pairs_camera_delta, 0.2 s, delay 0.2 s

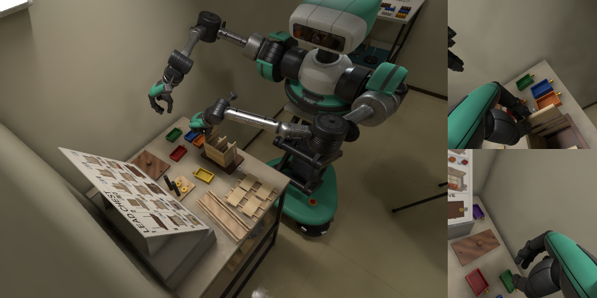R -223 -148 931, 9 62 78, -98 -8 17, 15, tips 15 32 124, 23 62 126, 7 62 125, -10 40 66, -21 39 59. L -72 -68 992, 9 57 82, 81 44 -40, 1, tips 15 -38 125, 24 -53 126, 6 -55 125, -10 -43 56, -22 -42 51. Base. Camera 1672, -9 -62 -78

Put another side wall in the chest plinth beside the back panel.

R: position x=+0 y=+0 z=+0 grip=+1 thumb thumb_x=+0 thumb_y=+0 thumb_z=+0 index index_x=+0 index_y=+0 index_z=+0 ring ring_x=+0 ring_y=+0 ring_z=+0 little little_x=+0 little_y=+0 little_z=+0 | L: position x=+1 y=+15 z=+18 grip=-1 thumb thumb_x=+3 thumb_y=-17 thumb_z=-6 index index_x=-3 index_y=+11 index_z=-4 middle middle_x=+0 middle_y=+6 middle_z=-3 ring ring_x=+0 ring_y=+0 ring_z=+0 little little_x=+0 little_y=+0 little_z=+0 | base forward=+0 left=+0 turn_left=+0.0
